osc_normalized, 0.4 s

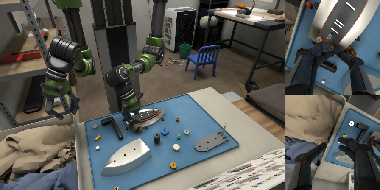R 413 -331 992, 0 0 -100, -46 89 0, 29, tips 0 -24 145, 12 23 147, -12 23 147. L 404 -81 843, -13 -1 -99, 86 49 -12, 0, tips 0 9 144, 12 -13 147, -12 -2 144. Base. Camera 975 -220 1419, -76 26 -59, 36 93 -4

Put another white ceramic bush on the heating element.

[0.000, 0.000, 0.000, 0.000, 0.000, 0.000, 0.49, 0.000, -0.011, 0.000, 0.000, 0.009, 0.004, 0.000, 0.009, 0.004, 0.000, 0.000, 0.000, 0.000, 0.000, 0.000, 1.00, 0.000, 0.047, 0.018, 0.000, -0.079, 0.029, 0.000, -0.014, 0.004, 0.000, 0.000, 0.000]
